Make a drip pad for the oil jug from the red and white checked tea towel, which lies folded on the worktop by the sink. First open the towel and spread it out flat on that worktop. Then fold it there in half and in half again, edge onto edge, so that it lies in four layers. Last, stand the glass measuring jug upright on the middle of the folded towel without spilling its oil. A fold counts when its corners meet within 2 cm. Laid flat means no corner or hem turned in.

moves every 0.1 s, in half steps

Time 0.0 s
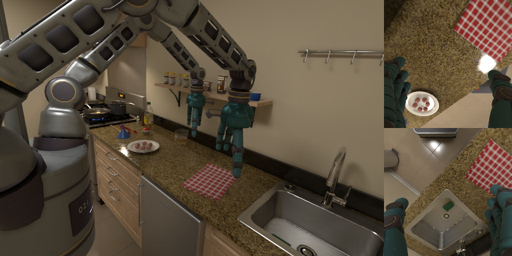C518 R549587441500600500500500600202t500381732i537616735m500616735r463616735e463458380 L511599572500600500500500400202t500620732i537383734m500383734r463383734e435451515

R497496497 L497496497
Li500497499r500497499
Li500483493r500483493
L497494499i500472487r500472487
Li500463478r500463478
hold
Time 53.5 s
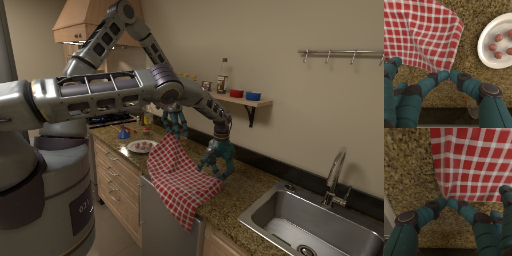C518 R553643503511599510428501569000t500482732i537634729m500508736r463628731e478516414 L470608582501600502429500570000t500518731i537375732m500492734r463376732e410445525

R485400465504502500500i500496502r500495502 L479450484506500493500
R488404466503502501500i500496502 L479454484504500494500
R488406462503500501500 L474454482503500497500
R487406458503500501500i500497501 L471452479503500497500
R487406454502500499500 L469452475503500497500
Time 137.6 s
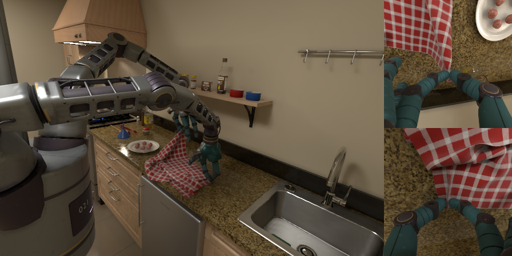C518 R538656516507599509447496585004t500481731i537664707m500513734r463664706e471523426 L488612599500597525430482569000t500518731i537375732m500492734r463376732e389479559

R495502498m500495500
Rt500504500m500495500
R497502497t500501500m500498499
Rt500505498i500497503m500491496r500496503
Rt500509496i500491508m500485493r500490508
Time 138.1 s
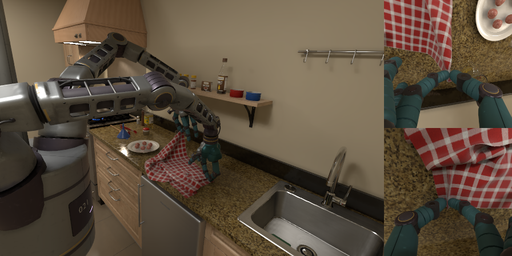C518 R538656516507599509447496585001t500482732i537664707m500511735r463664707e471522426 L488612599500597525430482569000t500518731i537375732m500492734r463376732e389479559

Rt500512495i500490508m500482492r500490508
Ri500490508r500490508
Rt500511496i500490508r500490507
Ri500490507r500490507
Ri500489507r500489507
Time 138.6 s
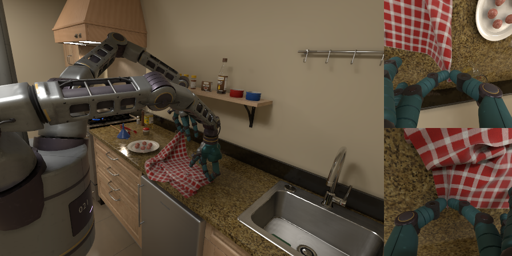C518 R538656516507599509447496585000t500483732i537648720m500511734r463648719e471523426 L488612599500597525430482569000t500518731i537375732m500492734r463376732e389479559

Ri500489507r500489507
Ri500489506r500489506
Ri500489506r500489506
Ri500491505r500489506
Ri500491504r500491505
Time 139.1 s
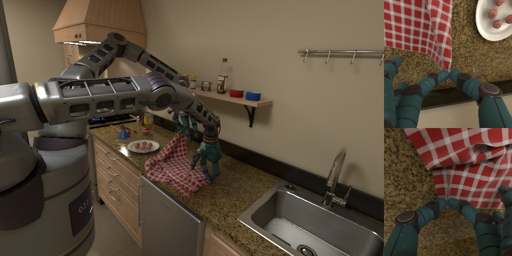C518 R538656516507599509447496585000t500483732i537632729m500511734r463631728e471522426 L488612599500597525430482569000t500518731i537375732m500492734r463376732e389479559

Rr500493504
hold
Ri500498501
hold
hold
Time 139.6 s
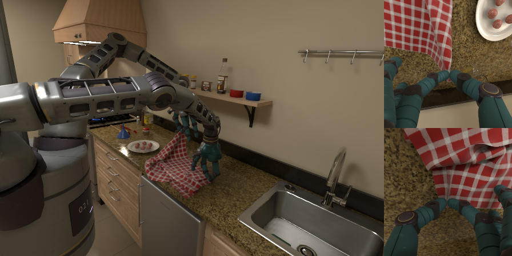C518 R538656516507599509447496585000t500483732i537625732m500511734r463625732e471522426 L488612599500597525430482569000t500518731i537375732m500492734r463376732e389479559

hold
hold
hold
hold
hold
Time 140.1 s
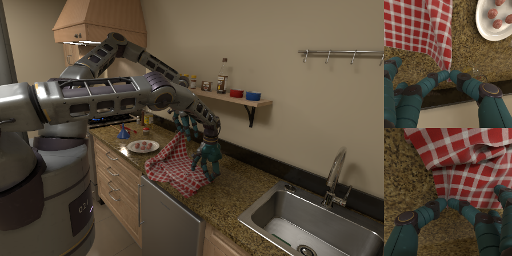C518 R538656516507599509447496585000t500483732i537624732m500511734r463625732e471522426 L488612599500597525430482569000t500518731i537375732m500492734r463376732e389479559

hold
hold
hold
hold
hold
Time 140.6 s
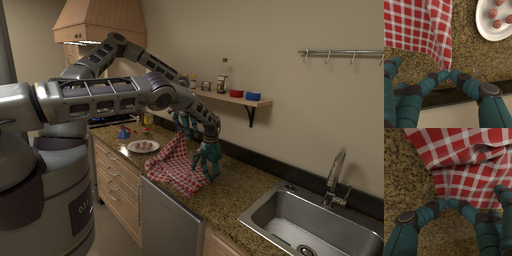C518 R538656516507599509447496585000t500483732i537624732m500511734r463625732e471522426 L488612599500597525430482569000t500518731i537375732m500492734r463376732e389479559

hold
hold
hold
hold
hold
